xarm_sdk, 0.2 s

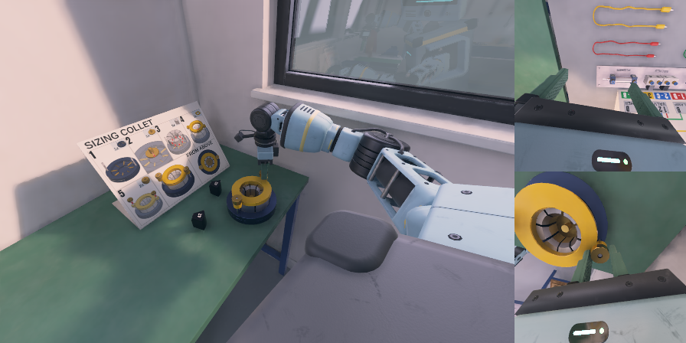R 538 -475 98, 0 0 -100, 72 -70 0, 31. L 408 580 307, 0 0 -100, 0 100 0, 110. Base. Head -45 38. Camera 159 -61 541, 56 -56 -62, -71 -71 0
right.set_servo_cartesian([538.1, -475.1, 97.6, 180.0, 0.1, 45.7])
right.set_gripper_position(240)
left.set_servo_cartesian([407.9, 580.4, 306.5, 180.0, 0.0, -180.0])
left.set_gripper_position(850)
base.move(0.0, 0.0, 0.0)
head.move(-45.0, 38.0)

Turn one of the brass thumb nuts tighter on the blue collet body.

right.set_servo_cartesian([537.4, -474.4, 97.6, 180.0, 0.1, 45.4])
right.set_gripper_position(341)
left.set_servo_cartesian([407.6, 580.6, 306.5, 180.0, 0.0, -180.0])
